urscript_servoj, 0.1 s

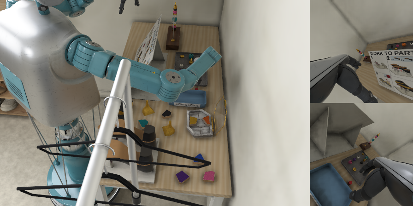R joints 62 62 -61 73 103 -58 -49, 538 -396 142, 1 0 -100, 68 74 0, 62, tips 15 8 125, 21 85 125, 4 85 125. L joints 74 9 -43 100 29 -115 50, 532 60 345, 0 0 -100, -100 0 0, 96, tips 15 12 123, 21 -106 124, 4 -106 125. Torso joints 348. Base. Camera -398 -968 1064, 51 47 -72, 67 -74 0
servoj([1.0859, 1.0771, -1.0607, 1.2744, 1.7925, -1.0036, -0.8489]) # right
rq_move(90) # right
set_thumb([0.015, 0.008, 0.125]) # right
set_index([0.021, 0.085, 0.125]) # right
set_middle([0.004, 0.085, 0.125]) # right
servoj([1.2830, 0.1497, -0.7518, 1.7380, 0.5138, -2.0113, 0.8681]) # left
rq_move(0) # left
set_thumb([0.015, 0.012, 0.123]) # left
set_index([0.021, -0.106, 0.124]) # left
set_middle([0.004, -0.106, 0.125]) # left
set_torso([0.348])
set_base([0.000, 0.000, 0.0000])

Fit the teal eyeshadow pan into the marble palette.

servoj([1.0835, 1.0817, -1.0596, 1.2804, 1.7944, -1.0011, -0.8489]) # right
rq_move(89) # right
servoj([1.2826, 0.1502, -0.7513, 1.7425, 0.5140, -2.0142, 0.8697]) # left
set_base([-0.001, 0.001, -0.0099])
